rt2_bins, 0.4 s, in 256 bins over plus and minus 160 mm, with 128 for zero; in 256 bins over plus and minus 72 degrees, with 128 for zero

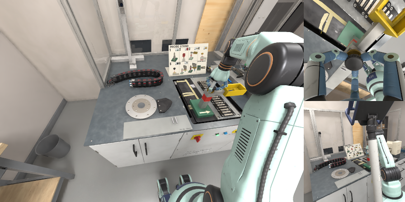R 485 -253 1064, 0 0 -100, -99 -14 0, 35, tips 0 -26 132, 21 13 132, -22 14 132. Base. Camera 52 198 1497, 66 -10 -74, -14 -99 0

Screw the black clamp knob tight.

0 128 128 128 128 128 113 219 128 128 128 129 130 130 127 128 130 128 128 128
